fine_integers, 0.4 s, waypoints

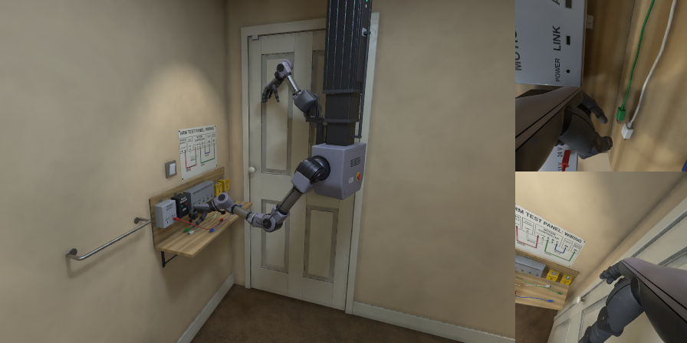R 514 -74 1561, 0 0 -100, 100 0 0, 96, tips 15 -12 123, 26 105 124, 5 106 125, -16 106 122, -40 102 103. L 628 491 879, 3 74 -68, -98 -11 -17, 12, tips 15 -28 125, 22 -65 126, 5 -44 74, -11 -40 66, -27 -37 59. Base. Camera -590 1329 1532, 64 -73 -24, -76 -65 0
51429,-7411,156131,22211,22210,-3,9600,1499,-1204,12306,2592,10542,12444,500,10633,12532,-1610,10618,12174,-3972,10202,10319,62791,49139,87879,-18533,15323,6380,1172,1489,-2772,12471,2207,-6518,12573,500,-4370,7390,-1131,-4010,6590,-2702,-3746,5921,0,0,0

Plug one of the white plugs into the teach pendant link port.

51430,-7404,156133,22207,22206,26,9600,1499,-1201,12307,2592,10539,12445,500,10631,12533,-1610,10615,12175,-3972,10200,10320,63199,49057,86992,-19712,14128,7196,1206,1494,-2740,12475,2196,-6442,12569,500,-4371,7401,-1179,-4000,6561,-2661,-3754,5929,13,5,-3
